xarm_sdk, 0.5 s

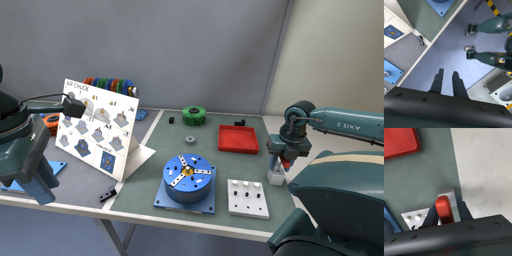R 253 -543 69, -1 -1 -100, -71 -71 1, 37. L 399 30 259, 0 0 -100, -96 27 0, 22. Base. Head -37 34. Camera 100 -53 516, 66 -50 -57, -60 -80 0
right.set_servo_cartesian([253.2, -542.6, 68.7, 179.5, -0.1, -44.9])
right.set_gripper_position(290)
left.set_servo_cartesian([399.4, 30.5, 259.3, -179.9, 0.1, -105.5])
left.set_gripper_position(169)
base.move(0.0, 0.0, 0.0)
head.move(-37.1, 34.5)

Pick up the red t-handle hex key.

right.set_servo_cartesian([253.0, -542.7, 68.9, 179.5, -0.2, -44.9])
right.set_gripper_position(4)
left.set_servo_cartesian([399.3, 30.5, 259.4, -179.8, 0.1, -105.5])
